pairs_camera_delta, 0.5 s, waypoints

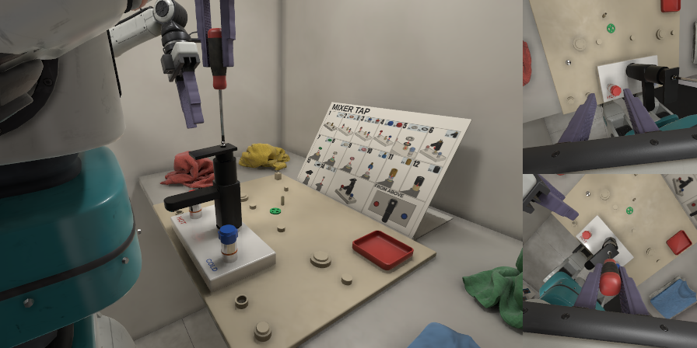R -78 -206 494, 1 94 35, 95 10 -29, 29. L -165 -131 677, 20 98 7, 49 -3 -87, 50. Base. Camera 382, -2 -93 -36

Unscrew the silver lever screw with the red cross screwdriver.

R: position x=+0 y=-3 z=-2 rotation rx=+0.2 ry=+2.5 rz=+0.8 grip=-28 | L: position x=+0 y=+0 z=+0 | base forward=+0 left=+0 turn_left=+0.0
